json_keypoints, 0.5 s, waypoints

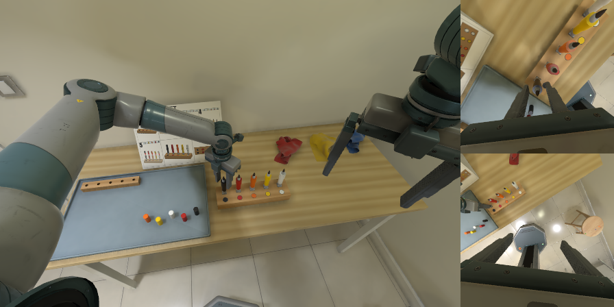R 394 -200 488, -1 0 -100, -34 -94 0, 128. L 577 127 128, 0 0 -100, -44 -90 0, 44. Base. Camera 134 14 815, 65 13 -75, 19 -98 0
{"right": {"points": [394.5, -200.2, 607.9, 419.3, -130.9, 487.7, 368.5, -269.9, 488.2]}, "left": {"points": [577.0, 127.1, 248.3, 563.2, 98.2, 128.2, 591.4, 156.0, 128.3]}, "base": [0.0, 0.0, 0.000]}

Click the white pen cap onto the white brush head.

{"right": {"points": [394.4, -200.1, 608.0, 419.2, -130.9, 487.7, 368.4, -269.9, 488.3]}, "left": {"points": [548.9, 168.5, 336.9, 536.1, 141.3, 216.9, 562.5, 195.5, 217.0]}, "base": [0.0, -0.1, 0.000]}
